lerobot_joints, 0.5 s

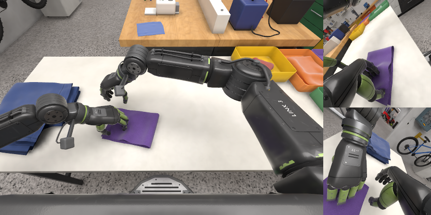R joints 80 3 -85 84 78 -54 3, 435 182 77, 1 4 -100, 22 98 4, 52, tips 15 13 124, 21 80 125, 4 80 125, -13 80 121, -28 83 109. L joints 33 72 -49 133 79 -51 -16, 327 178 21, 2 -4 -100, -38 92 -5, 45, tips 15 -15 124, 21 -74 125, 4 -76 126, -13 -72 122, -27 -74 109. Torso joints 352. Base. Head 0 55. Camera 94 2 510, 57 0 -82, 0 -100 0
{"right_j1.pos": 80.3, "right_j2.pos": 3.2, "right_j3.pos": -85.4, "right_j4.pos": 83.9, "right_j5.pos": 77.8, "right_j6.pos": -53.7, "right_j7.pos": 3.3, "right_grip.pos": 54, "right_thumb_x.pos": 14.8, "right_thumb_y.pos": 13.3, "right_thumb_z.pos": 124.4, "right_index_x.pos": 20.8, "right_index_y.pos": 80.2, "right_index_z.pos": 125.5, "right_middle_x.pos": 3.7, "right_middle_y.pos": 80.4, "right_middle_z.pos": 125.2, "right_ring_x.pos": -12.6, "right_ring_y.pos": 80.4, "right_ring_z.pos": 121.4, "right_little_x.pos": -27.7, "right_little_y.pos": 83.1, "right_little_z.pos": 109.0, "left_j1.pos": 32.6, "left_j2.pos": 71.6, "left_j3.pos": -49.0, "left_j4.pos": 132.6, "left_j5.pos": 79.0, "left_j6.pos": -51.3, "left_j7.pos": -16.5, "left_grip.pos": 47, "left_thumb_x.pos": 14.8, "left_thumb_y.pos": -15.1, "left_thumb_z.pos": 124.0, "left_index_x.pos": 21.0, "left_index_y.pos": -74.5, "left_index_z.pos": 125.3, "left_middle_x.pos": 3.8, "left_middle_y.pos": -75.5, "left_middle_z.pos": 125.6, "left_ring_x.pos": -12.5, "left_ring_y.pos": -71.9, "left_ring_z.pos": 121.5, "left_little_x.pos": -27.2, "left_little_y.pos": -74.0, "left_little_z.pos": 109.1, "t1.pos": 352.0, "forward.pos": 0.0, "left.pos": 0.0, "turn_left.pos": 0.0, "pan.pos": -0.1, "tilt.pos": 55.1}

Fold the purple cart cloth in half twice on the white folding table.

{"right_j1.pos": 80.3, "right_j2.pos": 3.2, "right_j3.pos": -85.4, "right_j4.pos": 83.9, "right_j5.pos": 77.8, "right_j6.pos": -53.7, "right_j7.pos": 3.3, "right_grip.pos": 54, "right_thumb_x.pos": 15.0, "right_thumb_y.pos": 13.7, "right_thumb_z.pos": 124.4, "right_index_x.pos": 20.7, "right_index_y.pos": 80.1, "right_index_z.pos": 124.9, "right_middle_x.pos": 3.8, "right_middle_y.pos": 80.5, "right_middle_z.pos": 125.1, "right_ring_x.pos": -12.5, "right_ring_y.pos": 80.6, "right_ring_z.pos": 121.4, "right_little_x.pos": -27.6, "right_little_y.pos": 82.9, "right_little_z.pos": 108.7, "left_j1.pos": 34.9, "left_j2.pos": 71.6, "left_j3.pos": -48.0, "left_j4.pos": 129.7, "left_j5.pos": 89.3, "left_j6.pos": -55.1, "left_j7.pos": -29.7, "left_grip.pos": 52, "left_thumb_x.pos": 14.8, "left_thumb_y.pos": -14.1, "left_thumb_z.pos": 124.0, "left_index_x.pos": 21.0, "left_index_y.pos": -79.4, "left_index_z.pos": 125.3, "left_middle_x.pos": 3.8, "left_middle_y.pos": -79.5, "left_middle_z.pos": 124.6, "left_ring_x.pos": -12.5, "left_ring_y.pos": -79.9, "left_ring_z.pos": 121.5, "left_little_x.pos": -27.2, "left_little_y.pos": -81.0, "left_little_z.pos": 109.1, "t1.pos": 352.1, "forward.pos": -0.1, "left.pos": 0.0, "turn_left.pos": 0.0, "pan.pos": -0.1, "tilt.pos": 55.1}
